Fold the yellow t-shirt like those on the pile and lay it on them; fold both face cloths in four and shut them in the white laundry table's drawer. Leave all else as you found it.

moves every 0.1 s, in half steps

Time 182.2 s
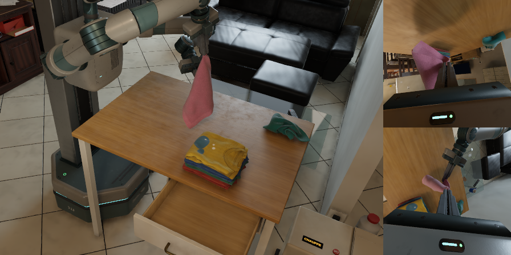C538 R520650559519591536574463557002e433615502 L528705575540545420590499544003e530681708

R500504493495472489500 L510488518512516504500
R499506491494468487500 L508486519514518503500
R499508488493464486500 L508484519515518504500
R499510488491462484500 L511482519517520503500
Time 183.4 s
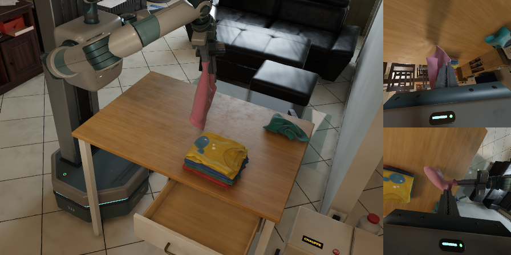C538 R521655554519591537514460590002e436624496 L536697584511568427599498513003e524660718

R498514487491458484500 L512476514518522505500
R500514486490458482500 L510474515518522505500
R499514484490458482500 L509472513518522502500
R500516486492458481500 L507470514519522499500
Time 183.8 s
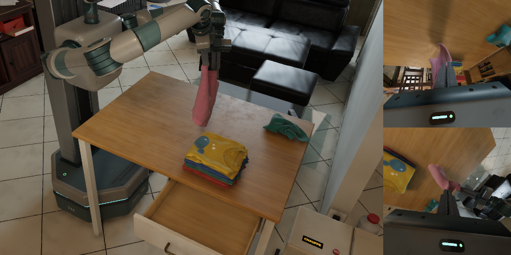C538 R522658552519591537489464593002e436628495 L538693587501575434600500501003e525657715

R498516487493458483500 L509470513518522497500
R499516488492458481500 L508470512519522496500
R499518488490458482500 L511468509519522496500
R499520488490458482500 L511468509519522496500
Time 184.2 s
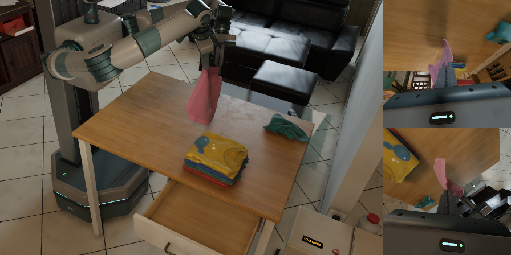C538 R522661550519591537465471589002e437632493 L540689589495581442599498489003e526654710

R496518488490458482500e504520492 L512470506518522495500
R496520488493458483500e503522491 L512470506518522495500
R497520485493458483500 L512470506518520495500e506468452
R499522484493458483500 L513468508519520496500e504462449
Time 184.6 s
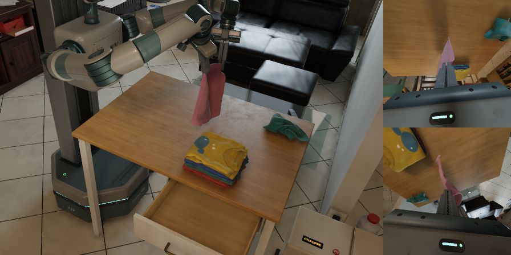C538 R522664548519590538443479579002e437635491 L542684590491587451597498478003e528649703

R499524484490458482500 L513466508518520495500e504464449
R499524484490460482500 L512466506518520495500
R498522487491462484500 L512468506517520496500
R499520488493464486500 L511468505517520496500
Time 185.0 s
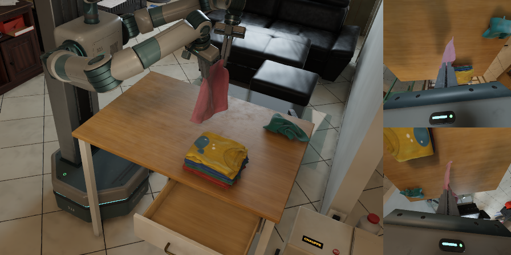C538 R522668546519591538425488566002e437638489 L544679591488591461594498467003e528644696

R499520488493466486500 L511470502515518497500
R499518491494468487500 L510472500514516495500
R497516492494472487500 L507474500512514496500
R495514493496478491500 L506478501511512498500
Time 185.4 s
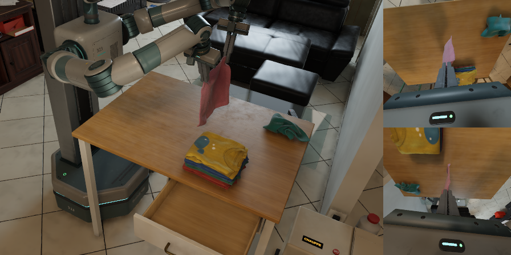C538 R522672544519591538415496552002e437642487 L546675591486594469591499459003e528640689

R497512495497482492500 L504484502508510497500
R498508497497486495500 L502490503506506498500
R499504498498490497500 L501492502
L501494502502502499500
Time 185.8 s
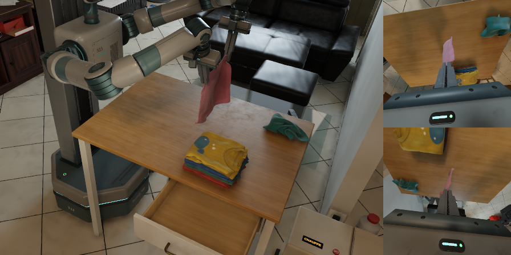C538 R522673543519591538411499546002e437644487 L547673591486595473590500456003e528638685

hold
L498498501500502500500
hold
hold
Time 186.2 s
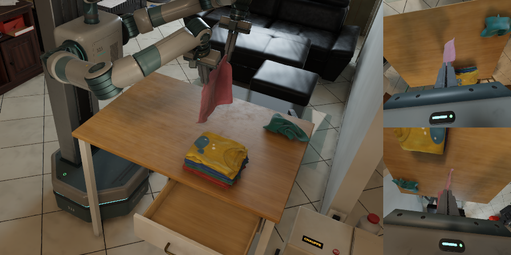C538 R522673543519591538411499545002e437644487 L547673591486595473589500455003e528638685

hold
R497498499
hold
hold
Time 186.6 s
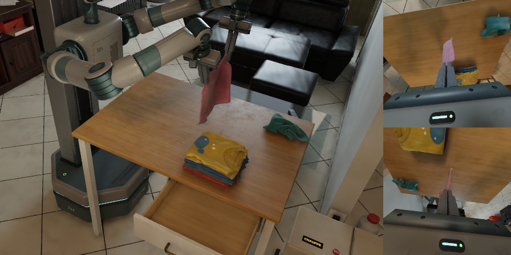C538 R522673543519591538411499545002e437644487 L547673591486595473589500455003e528638685

hold
hold
hold
hold
